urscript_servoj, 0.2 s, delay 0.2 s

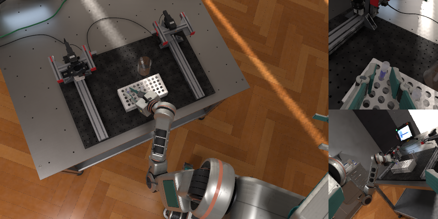R joints 27 27 -5 120 -95 94 -43, 428 -106 351, -7 99 -7, 92 4 -39, 144. L joints -7 17 34 132 132 112 -2, 373 688 107, 33 72 -61, 91 -42 0, 28. Torso joints 304. Camera -19 539 1300, 30 -3 -95, 33 -93 13
servoj([0.4742, 0.4761, -0.0789, 2.0998, -1.6634, 1.6440, -0.7589]) # right
rq_move(0) # right
servoj([-0.1227, 0.3034, 0.5931, 2.2981, 2.2985, 1.9570, -0.0380]) # left
rq_move(206) # left
set_torso([0.304])

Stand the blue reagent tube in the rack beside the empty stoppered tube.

servoj([0.4750, 0.4759, -0.0787, 2.0996, -1.6631, 1.6441, -0.7586]) # right
servoj([-0.1317, 0.2915, 0.5967, 2.2718, 2.3273, 1.8942, -0.0017]) # left
